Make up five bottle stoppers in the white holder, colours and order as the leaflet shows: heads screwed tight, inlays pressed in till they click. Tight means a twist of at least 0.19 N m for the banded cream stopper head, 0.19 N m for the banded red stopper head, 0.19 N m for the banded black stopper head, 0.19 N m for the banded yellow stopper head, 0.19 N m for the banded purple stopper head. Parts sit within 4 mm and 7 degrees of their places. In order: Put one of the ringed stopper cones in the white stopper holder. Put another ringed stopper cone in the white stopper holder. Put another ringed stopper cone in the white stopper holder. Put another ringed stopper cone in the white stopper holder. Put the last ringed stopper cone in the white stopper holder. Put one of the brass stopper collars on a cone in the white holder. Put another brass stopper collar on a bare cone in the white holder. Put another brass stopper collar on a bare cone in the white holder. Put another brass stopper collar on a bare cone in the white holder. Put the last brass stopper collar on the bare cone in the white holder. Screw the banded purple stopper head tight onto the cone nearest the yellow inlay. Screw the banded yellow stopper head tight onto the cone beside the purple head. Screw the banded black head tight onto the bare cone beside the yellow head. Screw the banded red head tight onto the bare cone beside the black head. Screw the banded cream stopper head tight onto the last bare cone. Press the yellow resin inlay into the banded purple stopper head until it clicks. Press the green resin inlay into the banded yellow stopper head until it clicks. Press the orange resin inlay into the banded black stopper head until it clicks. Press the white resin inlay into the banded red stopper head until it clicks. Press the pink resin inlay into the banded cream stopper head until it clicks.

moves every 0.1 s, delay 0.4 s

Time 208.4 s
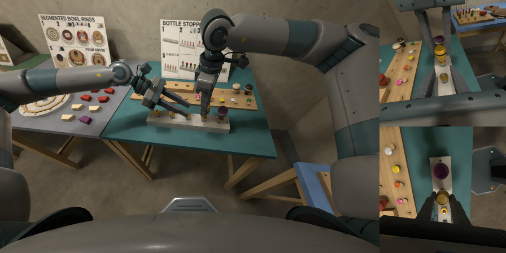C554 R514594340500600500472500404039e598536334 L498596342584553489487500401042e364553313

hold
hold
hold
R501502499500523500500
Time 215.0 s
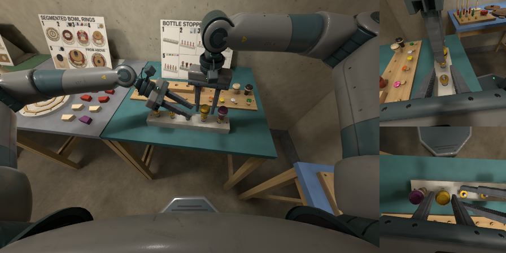C554 R514594340500600500400500502050e599531333 L503599342584553489487500401042e368554316

R501499499501440500500 L517511497
R501499499501460500460 L510506498500500500460
R501499499501479500460 L504502498500500500460
R500499499500491500460 L501500498500500500473
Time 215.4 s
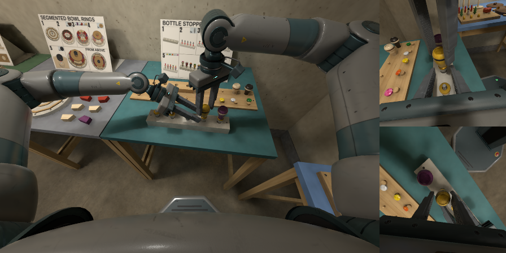C554 R514594340500600500432500427050e598535334 L512604340584553489487500401042e375555322

R500499499500497500490
R500499499500499500490
R500499499500500500490
L501500499500500501500
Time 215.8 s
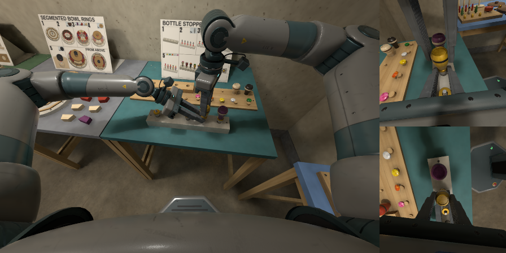C554 R514594340500600500460500408040e598537334 L514606340584553489487500401026e377556323

hold
hold
hold
hold
hold
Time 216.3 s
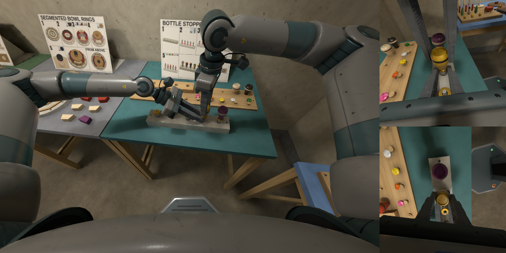C554 R514594340500600500462500408040e598537335 L514606340584553489487500401026e377556323

R500502499500523500500 L501501499
R500503499500546500500e501494499 L501503499
R500504499500566500500
R500504499500576500500
R500504499500580500500
R500504499500582500500e501490498
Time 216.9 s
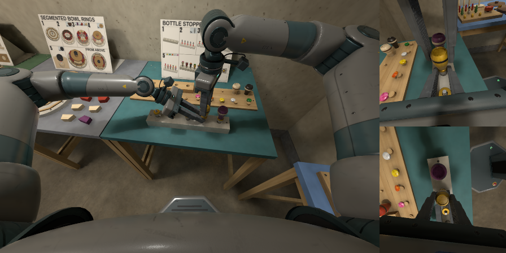C554 R514594340500600500447500415040e598536335 L514606340584553489487500401026e377556324

R501504499500583500500e500490498
R501504499500583500500e502487497
R501504499500583500500
R501504499500583500500
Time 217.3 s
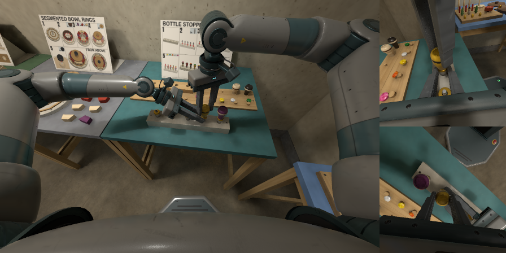C554 R514594340500600500405500470040e598534334 L514606341584553489487500401026e377556324

R501503499500583500500
R501503499500583500500e500488497
R501503499500583500500
R501503499500583500500
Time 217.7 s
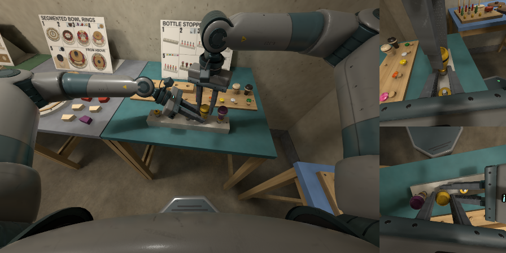C554 R514594341500600500422500562040e598528333 L514606341584553489487500401026e377556324

R501503498499583500500e499484496
R501503498499583500500
R501503498499583500500
R501503498500583500500
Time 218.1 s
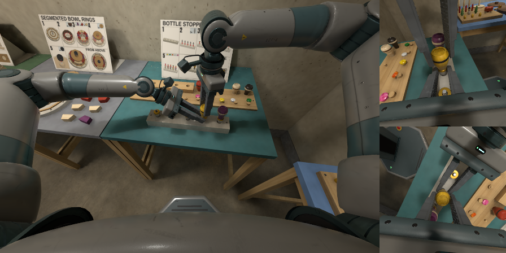C554 R514594341500600500486500599040e598525332 L514606341584552489487500401026e377556324

R501503498500584500500e497484496
R501503498500582500500
R501503499500566500500
R501502499500544500500
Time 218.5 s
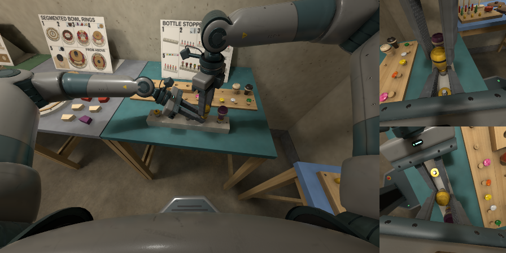C554 R514594341500600500566500575040e598519331 L514606340584553489487500401026e377556324

R501501499500524500500
hold
R501501499500505500500
hold
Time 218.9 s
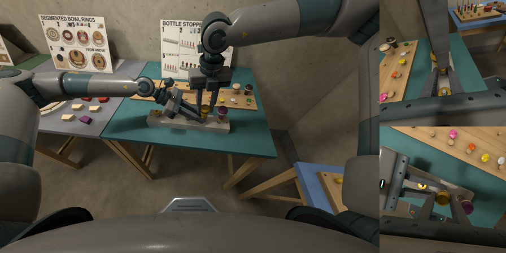C554 R514595340500600500600500501039e597514329 L514607340584553488486500401026e378557324

hold
hold
R500501498500519500500
R500501498500537500500e496491498
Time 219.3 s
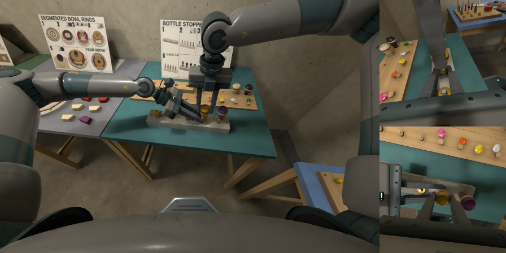C554 R514595340500600500600500492039e597513329 L514607340584553489486500401026e378556324

R500501498500552500500
R500501498500556500500
R501501499499547500500
R501501499499533500500
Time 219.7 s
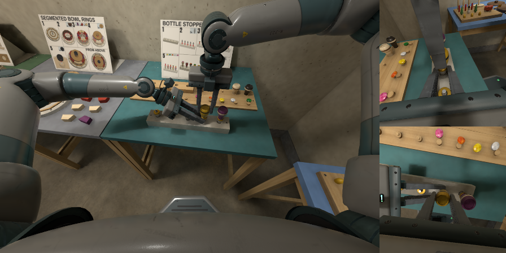C554 R514595340500600500597500478039e597513329 L514607340584553489486500401026e378556324

R501499499499518500500 L501497500
R500498498500509499514 L501496500500499500516
R500497498
hold
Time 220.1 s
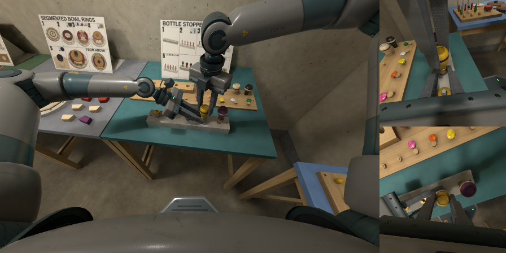C554 R514595340499600500574501433039e596509327 L514607340584553489486500401026e378556324

L500498498
hold
hold
hold
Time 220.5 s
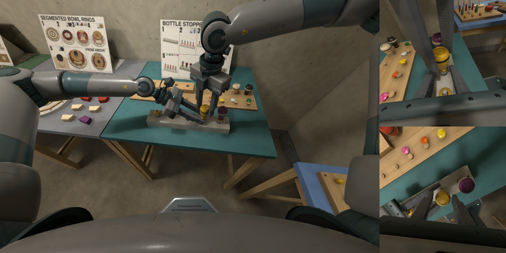C554 R514595340500600500569500428053e596508327 L515606340584553489487500401042e378556324

R501492499 L494495500
R501483499500498500500 L486490501
R502473501500488501500 L476485502
R505467503500475501500 L468482502
R515467511500459500500 L465482503e474499479
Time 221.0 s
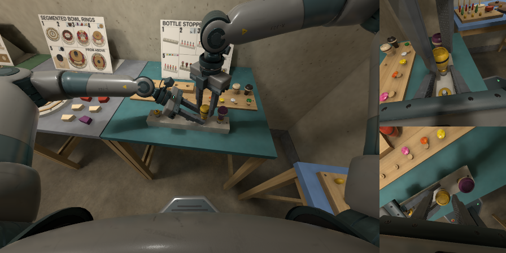C554 R514594340500600500569500427053e595508327 L514606340584553489487500401042e378555323

R525470519500447500500 L464484504e474499478
R535478526500440500500e529523496 L464486504e476500478
R541487531500437500500e531529497 L465489504e477501478
R544496533500436500500e530532497 L465491503
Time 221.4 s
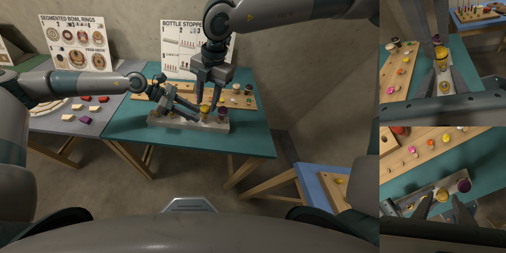C554 R515587341500600500579500438053e597506326 L507602341584553489487500401042e373555320

R545502534500436500500e528530496 L465492503
R545505535500436500500 L464494502
R545508534501436500500 L467495502
R544510534501435500500 L471496502
